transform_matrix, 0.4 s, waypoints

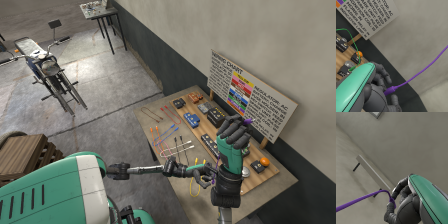R 589 -103 628, 87 19 45, -49 42 77, 1, tips 19 34 107, 18 56 108, 7 45 63, -10 43 56, -22 42 51. L 552 -88 219, 17 -98 8, -98 -17 0, 14, tips 18 -26 106, 18 -68 108, 7 -43 73, -10 -41 65, -22 -39 58. Base. Camera 294 -289 984, 26 64 -72, 89 -45 -8
right matrix: 0.041 -0.490 0.871 0.589 0.889 0.416 0.192 -0.103 -0.456 0.766 0.453 0.628; gripper: 0.001; thumb: 0.019 0.034 0.107; index: 0.018 0.056 0.108; middle: 0.007 0.045 0.063; ring: -0.010 0.043 0.056; little: -0.022 0.042 0.051
left matrix: -0.018 -0.985 0.173 0.552 0.082 -0.174 -0.981 -0.088 0.996 -0.004 0.084 0.219; gripper: 0.014; thumb: 0.018 -0.026 0.106; index: 0.018 -0.068 0.108; middle: 0.007 -0.043 0.073; ring: -0.010 -0.041 0.065; little: -0.022 -0.039 0.058
base: 0.000 0.000 0.000

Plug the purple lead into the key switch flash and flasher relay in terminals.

right matrix: 0.041 -0.490 0.871 0.588 0.889 0.416 0.192 -0.103 -0.456 0.766 0.452 0.628; gripper: 0.000; thumb: 0.019 0.052 0.096; index: 0.023 0.038 0.095; ring: -0.010 0.043 0.055
left matrix: 0.006 -0.985 0.174 0.549 -0.041 -0.174 -0.984 -0.071 0.999 -0.002 -0.041 0.218; gripper: 0.015; thumb: 0.018 -0.025 0.106; middle: 0.006 -0.043 0.074; ring: -0.010 -0.040 0.066; little: -0.021 -0.039 0.059
